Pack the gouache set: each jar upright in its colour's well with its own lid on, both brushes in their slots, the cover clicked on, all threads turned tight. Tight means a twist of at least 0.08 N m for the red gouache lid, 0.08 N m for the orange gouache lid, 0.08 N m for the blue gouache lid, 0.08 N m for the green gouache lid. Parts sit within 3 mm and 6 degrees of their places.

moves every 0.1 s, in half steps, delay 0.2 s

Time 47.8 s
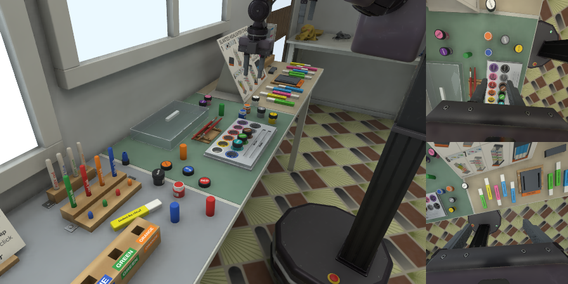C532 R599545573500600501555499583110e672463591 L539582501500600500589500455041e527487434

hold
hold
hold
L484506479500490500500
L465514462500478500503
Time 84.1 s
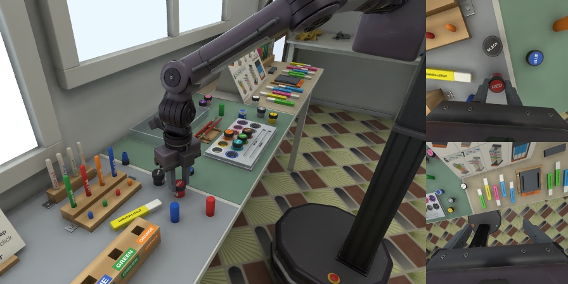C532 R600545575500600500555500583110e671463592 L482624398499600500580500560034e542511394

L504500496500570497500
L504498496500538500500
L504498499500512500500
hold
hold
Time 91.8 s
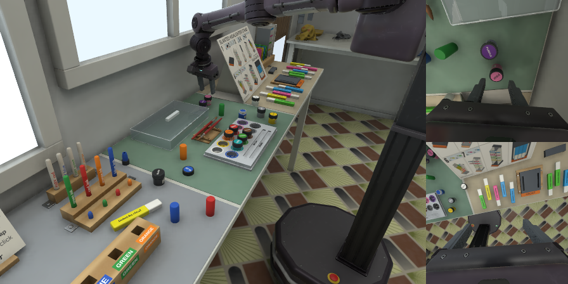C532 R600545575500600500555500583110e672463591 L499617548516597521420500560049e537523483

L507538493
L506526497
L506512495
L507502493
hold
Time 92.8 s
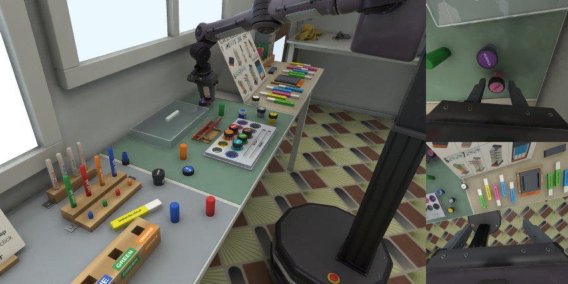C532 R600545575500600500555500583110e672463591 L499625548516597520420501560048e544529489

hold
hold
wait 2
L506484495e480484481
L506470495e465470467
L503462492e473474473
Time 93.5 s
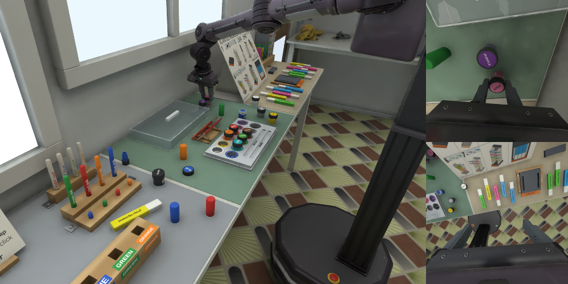C532 R600545575500600500555500583110e672463591 L499625548516597520420501560034e544529489

L506464489e481482479
L511460482
L518454472
L517448468
L520452465500502500500
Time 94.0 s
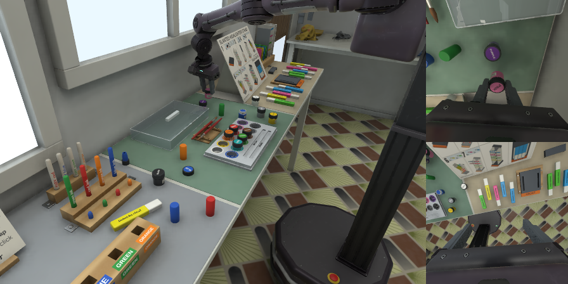C532 R600545575500600500555500583110e672463591 L500615546515597521420500560034e534521478

L525468456
L529484446500502500500
L529490440501504499500
L533492435
L543496414499504499500
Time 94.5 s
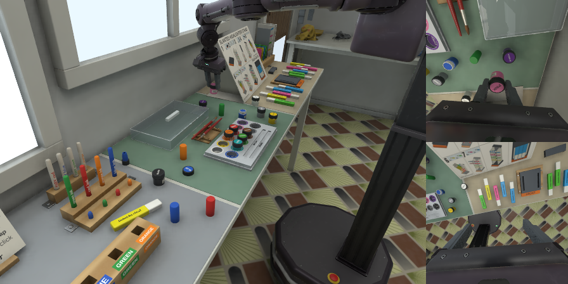C532 R600545575500600500555500583110e672463591 L506606534515597521421499561034e526516458

L553498392499506499500e503494391
L558498382500506500500e512492383
L560500382500506500500e522494388
L562506384
L556510392500504497500
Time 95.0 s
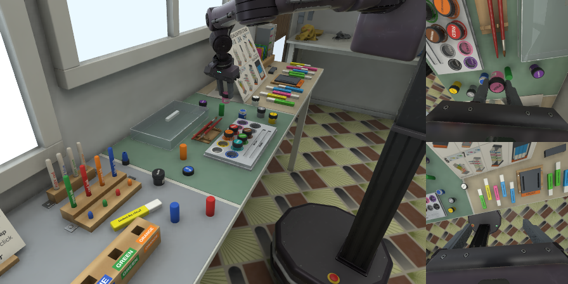C532 R599545575500600500555500583110e672463592 L519606507516597520423499564034e526515429

L539526427
L520536465500502500500
L509526489
hold
hold
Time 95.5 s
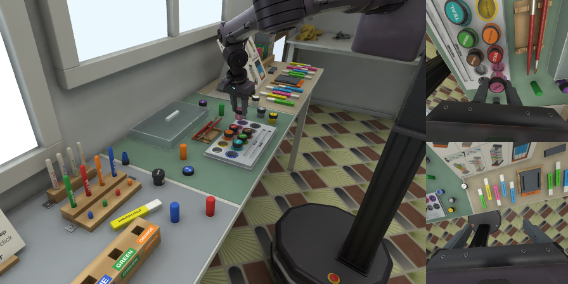C532 R600545575500600500555500583110e671463591 L529612487517597520425500566034e534515408

hold
L501498499
hold
hold
L501526504
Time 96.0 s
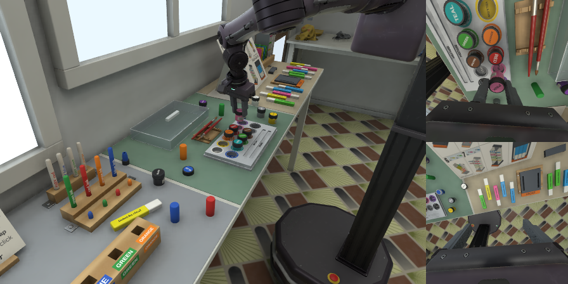C532 R600545575500600500555500583110e672463591 L529612487517597520425500566034e534515408

L500554506500502500500
L501556504
L501540501500500500510
L501522499500500500507
hold
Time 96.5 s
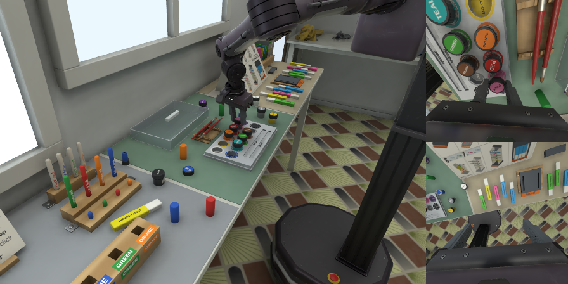C532 R599545575500600500555500583110e672463591 L528623488518597519426500567034e532518411

hold
hold
hold
hold
hold
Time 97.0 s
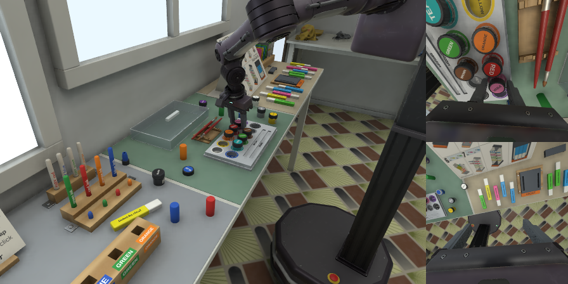C532 R599545575500600500555500583110e672463591 L528625488518596519426500567041e532520412

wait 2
L503464500
L503434500
L501440499
L508460506499500501505
L534480537494500505500
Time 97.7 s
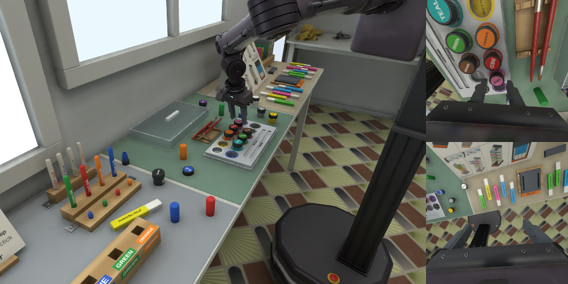C532 R599545575500600500555500583110e672463591 L528617488518597519426500567041e533517410

L559494573490500509507e467510579
L575502591484500512500
L577502595482500516500
L577504593484500515500
L573506582485498514500e498504654
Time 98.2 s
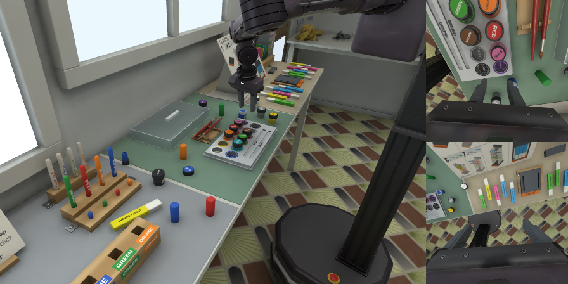C532 R599545575500600500555500583110e671463591 L539613501511599512425500567048e528518424

L554514559490500509500e507496623
L531520534494500508500
L514516512
hold
hold
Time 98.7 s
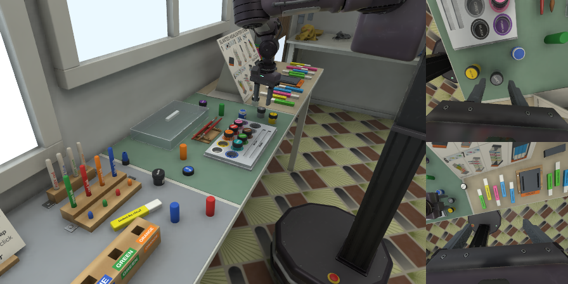C532 R600545575500600500555500583110e672463591 L555616521500600500425500566048e527521458

hold
hold
hold
L501518499
L501538499
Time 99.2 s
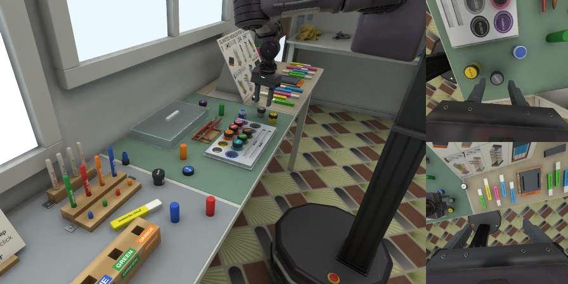C532 R600545575500600500555500583110e672463591 L555617521500600500425500566048e527522458

L501538499
L501528499
L501516499
hold
L500498497
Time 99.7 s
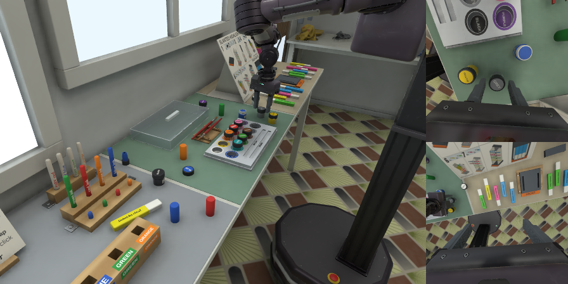C532 R600545575500600500555500583110e672463591 L555624521500600500425500566048e528526459

L500498497500500500481
hold
hold
hold
hold
hold
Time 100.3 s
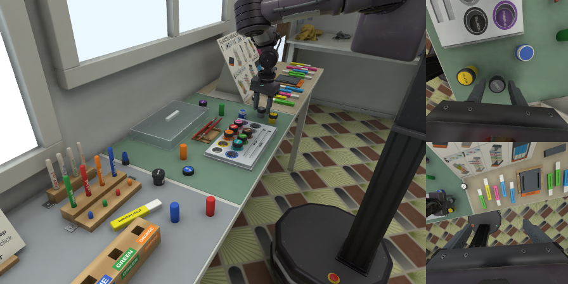C532 R600545575500600500555500583110e672463591 L555625521500600500425500566045e528526459

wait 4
L500498497
hold
hold
hold
L501472499
L499442493
L489424467500504500500e482442468
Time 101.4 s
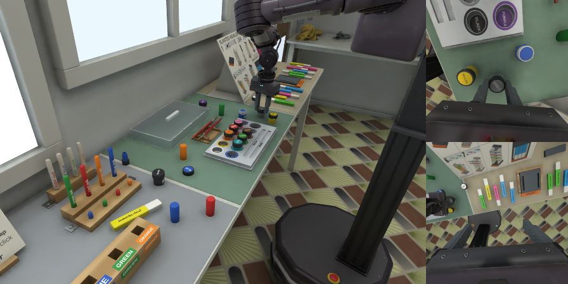C532 R600545575500600500555500583110e672463591 L555625521500600500425500566034e528526459

L476422435500510500500e479428438
L465446405499516499500e485450400
L457476382499522499500e498474377
L453496375500526500500e513482369
L456506383500524500500
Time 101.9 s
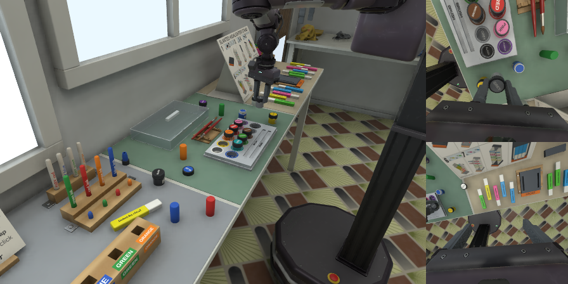C532 R600545575500600500555500583110e672463591 L549608505500600500432500573034e524513444

L470522417500516500500
L485530451500510500500
L494520481499506501500
L499506496
hold
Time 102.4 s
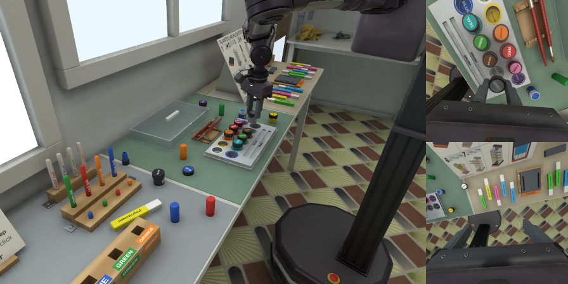C532 R599545574500600500555500583110e672463591 L540612482500600500445500583034e529511416

hold
hold
hold
hold
L503504500
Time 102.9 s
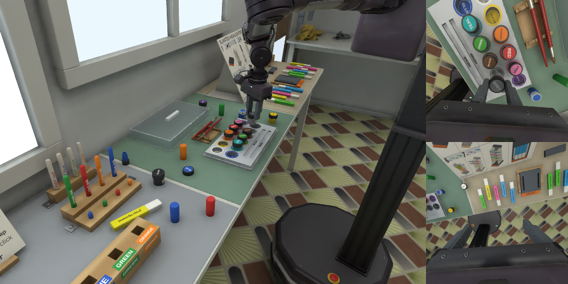C532 R600545575500600500555500583110e672463591 L540613482500600500445500584034e529512416

L504528502
L506550503
L504552502
L501540501501500499510
L501520499501500499507
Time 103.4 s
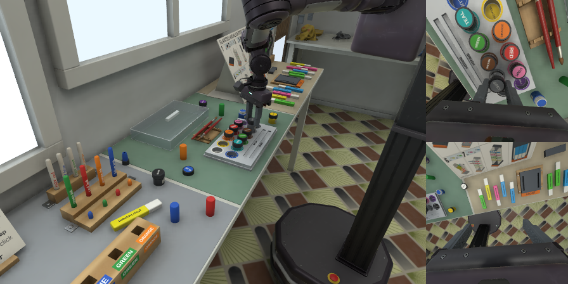C532 R599545575500600500555500583110e672463591 L540620482500600500445500584034e529514418

hold
L501500499
hold
hold
hold
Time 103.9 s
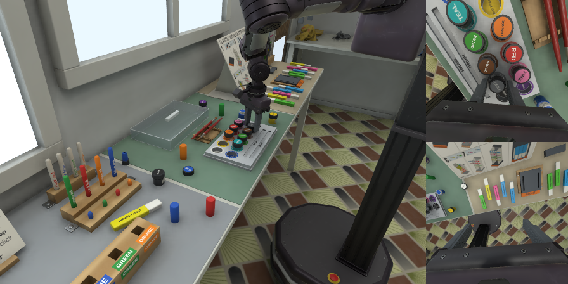C532 R600545575500600500555500583110e672463591 L540624482501600500445500584041e529516419

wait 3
L503498500
hold
L503498500
hold
hold
L503468500
L503442500e500474492
L501444499
L508464506499500501507
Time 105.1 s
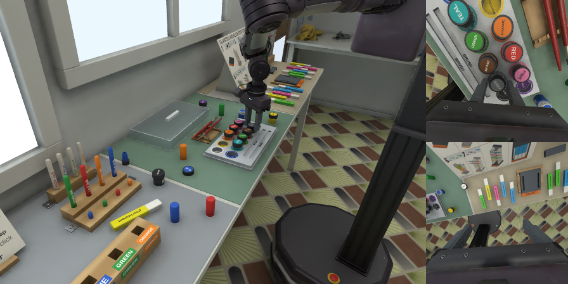C532 R599545575500600500555500583110e672463591 L540622482501600500445500584041e529515419

L541484541
L574496578
L592504595e477522632
L593506596e490524637
L573512574e502524609
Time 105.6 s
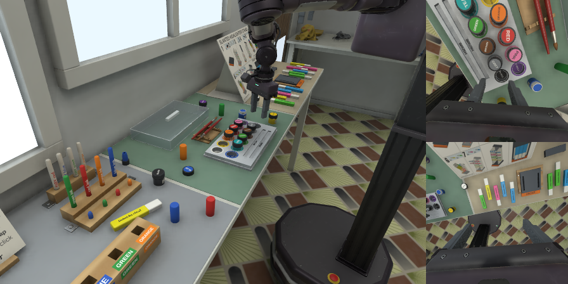C532 R599545574500600500555500583110e671463591 L548613491500600500445500584048e526514428

L550516546e507522570
L523512519e504514531
Le501504507
L500500497
hold
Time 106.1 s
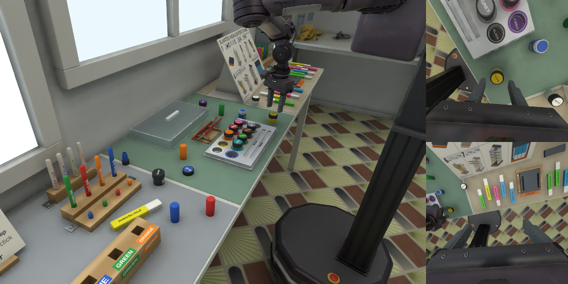C532 R600545575500600500555500583110e672463591 L565617509500600499445501584048e526520453

L501502499
L500518497
L500536497
L499536499
L500528497
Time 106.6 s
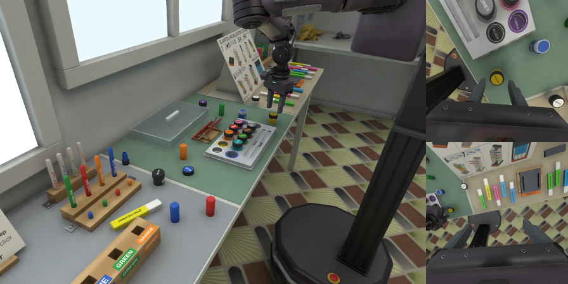C532 R600545575500600500555500583110e672463591 L565619508500600500445500584048e526521453

L501514499
L501504499
hold
L501500499501500499481
hold
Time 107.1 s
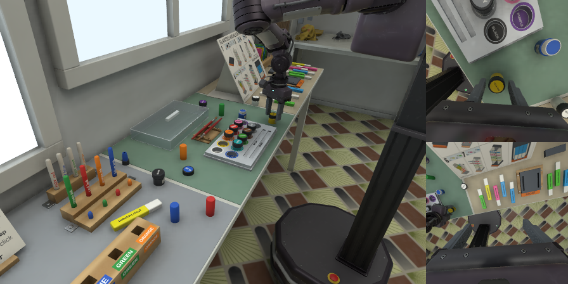C532 R600545575500600500555500583110e672463591 L565625508500600500445500584048e527524454

L501498499
hold
hold
hold
hold
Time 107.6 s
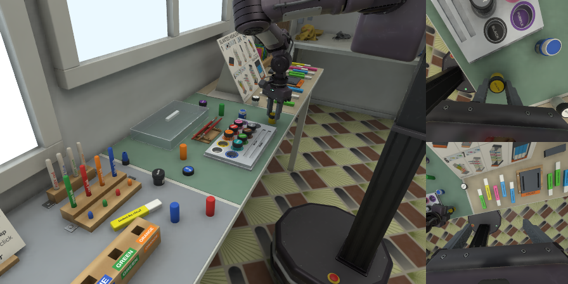C532 R600545575500600500555500583110e672463591 L565625508501600500445500584034e527524453

hold
L501476499
L499448496
L488424484e490452480
L473414471e487432463
L449434447e491436425
L427464423499500501500e500460394
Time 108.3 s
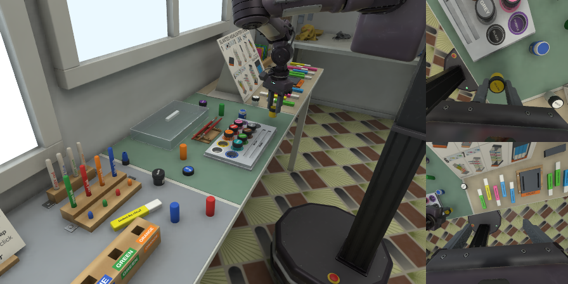C532 R600545575500600500555500583110e672463591 L564615507501600500445500584034e525518450

L416486414e511476382
L415496413e523488386
L416498414e530492391
L416500414e538494405
L416500417e542500418
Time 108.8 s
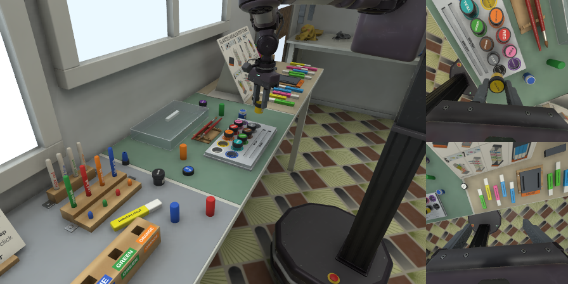C532 R599545575500600500555500583110e672463591 L544605488500600500445500584034e527507422

L416500417
L419506417
L425514425
L451526450
L478536476
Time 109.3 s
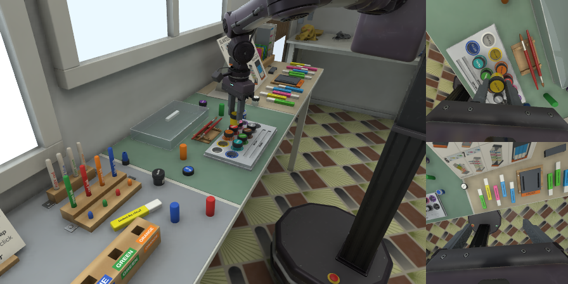C532 R599545575500600500555500583110e672463591 L520606464500600500445500584034e538507399

L496524496
L501506501
hold
hold
L504526502
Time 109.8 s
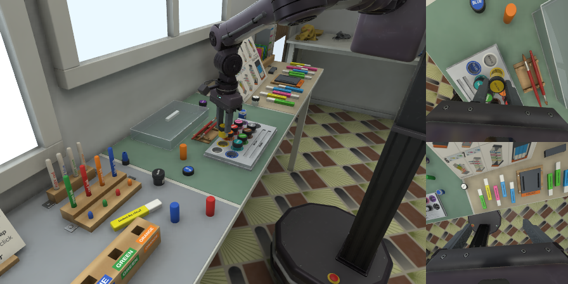C532 R599545575500600500555500583110e672463591 L513613457500600500445500584034e540508397

L504552502
L504552502
L503538500500500500510
L503520500500500500507
hold
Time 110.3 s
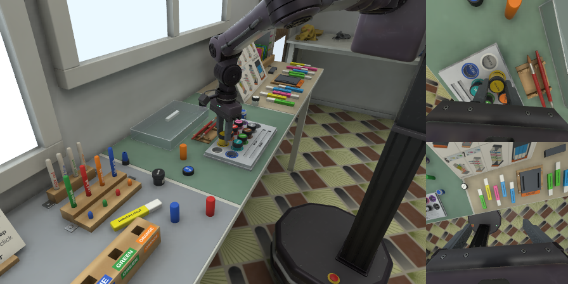C532 R599545575500600500555500583110e671463591 L513620457500600500445500584034e537510401

hold
hold
hold
hold
hold
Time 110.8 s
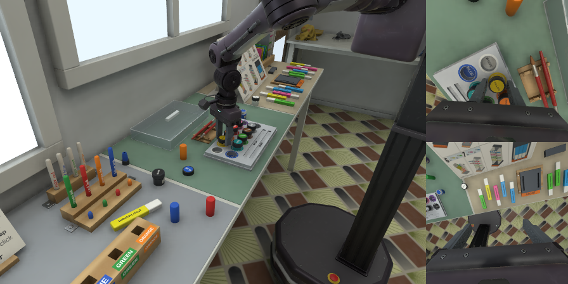C532 R599545575500600500555500583110e672463591 L513624457500600500445500584041e537511402

L503462500
L503430500
L503434500
L497456494500500500503
L468478465
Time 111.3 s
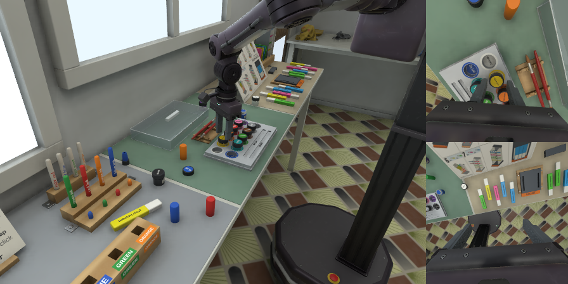C532 R599545575500600500555500583110e672463591 L513617457500600500445500584041e539509399

L438494435500500500506
L423502419
L422502414
L422500414
L422498417
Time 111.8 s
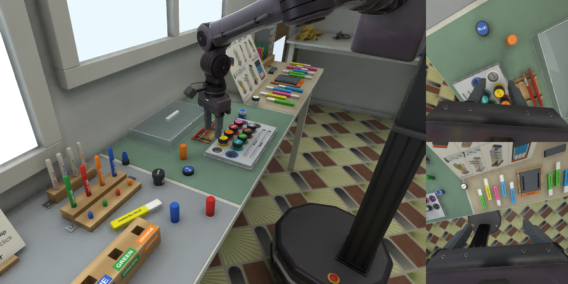C532 R599545575500600500555500583110e672463591 L501612445500600500445500583047e543509394

L422498417e481496520
L422500417e472498531
L422504417e468506543
L428508422e461512552
L450516445
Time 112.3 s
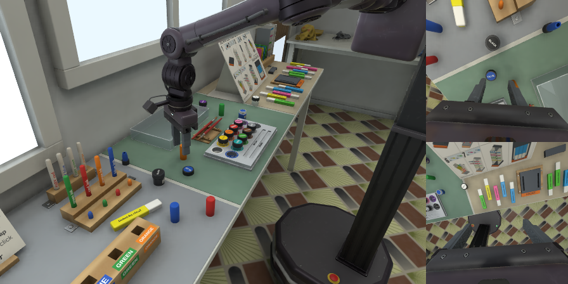C532 R599545575500600500555500583110e672463592 L479612422501600501445500584047e540508397

L474522472
L493516487
L502504496
hold
hold
